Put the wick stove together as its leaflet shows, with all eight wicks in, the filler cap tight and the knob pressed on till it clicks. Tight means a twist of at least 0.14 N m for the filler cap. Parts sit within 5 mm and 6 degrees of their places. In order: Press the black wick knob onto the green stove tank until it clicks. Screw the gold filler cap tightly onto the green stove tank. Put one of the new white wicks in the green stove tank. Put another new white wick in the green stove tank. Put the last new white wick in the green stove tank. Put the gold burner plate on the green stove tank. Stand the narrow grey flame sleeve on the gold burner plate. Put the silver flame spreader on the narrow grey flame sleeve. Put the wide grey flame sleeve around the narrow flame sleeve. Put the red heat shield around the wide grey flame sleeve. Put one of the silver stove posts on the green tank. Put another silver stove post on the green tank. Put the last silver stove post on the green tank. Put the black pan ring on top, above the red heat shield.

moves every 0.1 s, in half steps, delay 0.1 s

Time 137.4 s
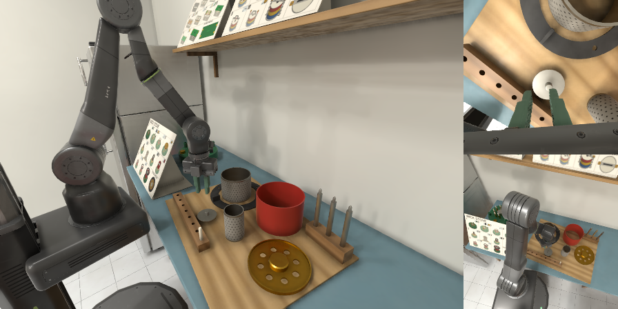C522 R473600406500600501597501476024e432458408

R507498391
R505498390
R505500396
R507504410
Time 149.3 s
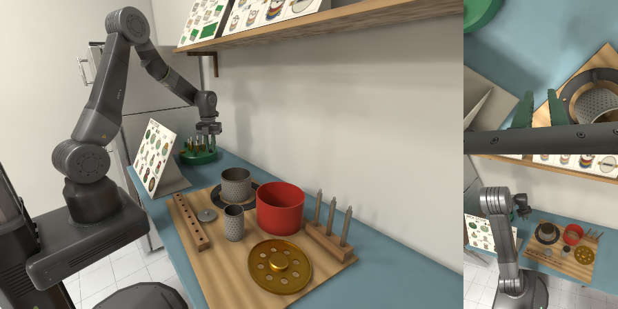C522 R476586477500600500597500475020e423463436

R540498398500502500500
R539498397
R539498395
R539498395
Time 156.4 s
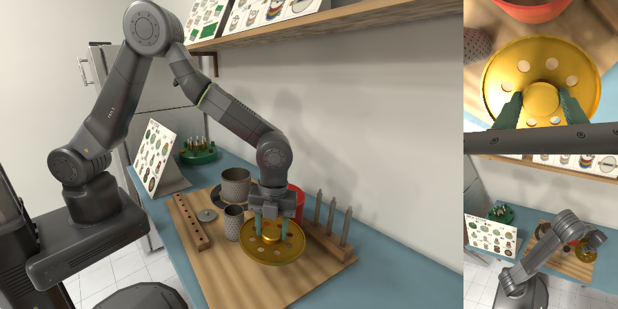C522 R522594357501600500596499471053e455471383

R441458577
R447472590
R453482596
R456488599
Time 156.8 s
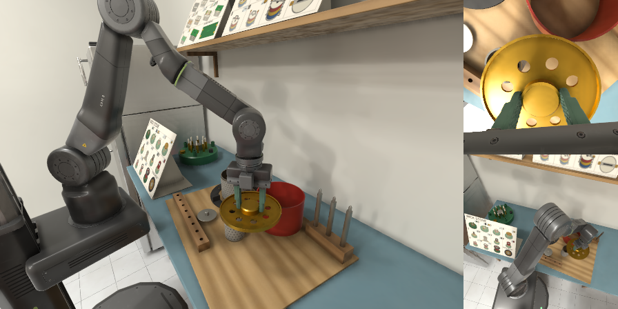C522 R509586375501600500596499471053e443462393

R460492602502498501500
R462494601
R464496602
R463496604
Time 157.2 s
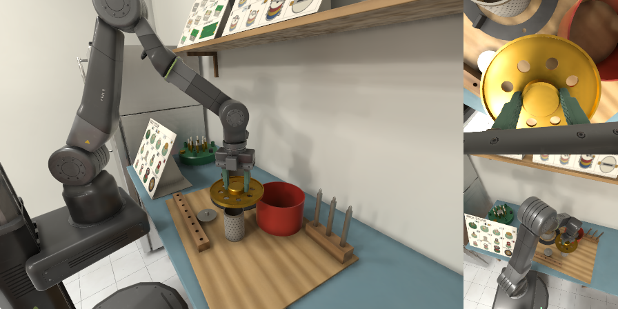C522 R502585394500600500596499472053e438459400

R463498604
R465498604
R465496604
R463496604
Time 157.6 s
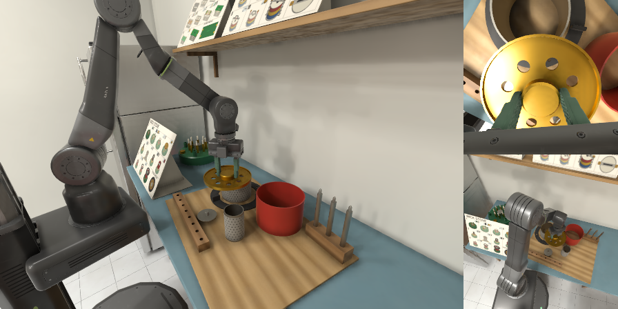C522 R494585417500600500596500472053e432458409

R464496602
R464494602
R462492601
R460492602
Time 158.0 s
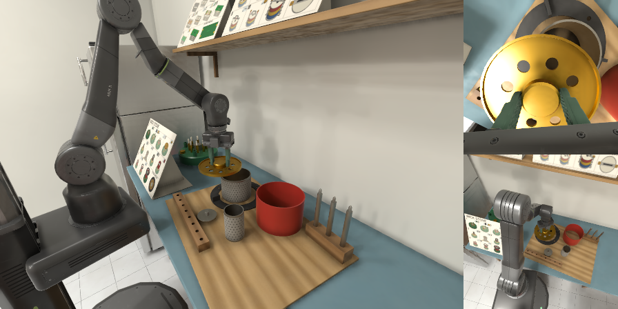C522 R485584442501600500596499472053e425458420

R460492602
R460490601
R460490601
R458492600
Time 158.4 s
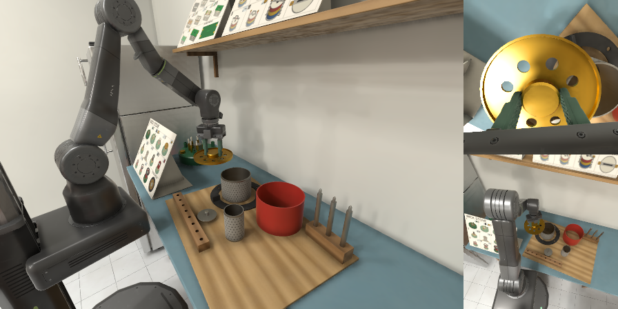C522 R477583464501600500596499472053e421459429

R458492600
R460492601
R460494601502498501500
R460494601
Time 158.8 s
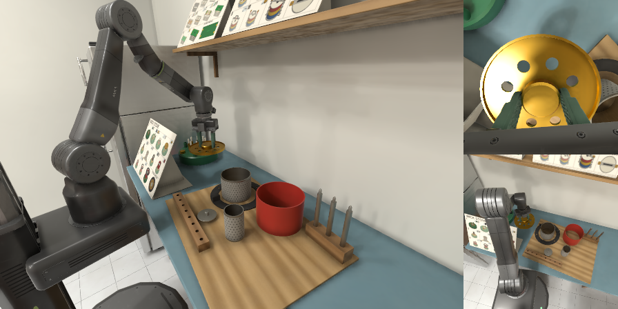C522 R468581486501600500596499472053e417462439

R460496601
R460498601
R463500599
R465502600
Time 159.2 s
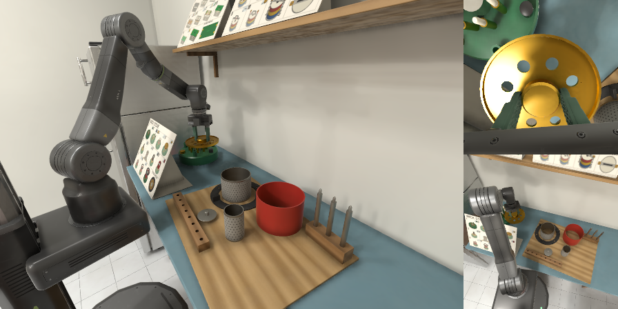C522 R459581509500600500596500473053e414468450

R465506600
R465508600
R467510599
R469512593
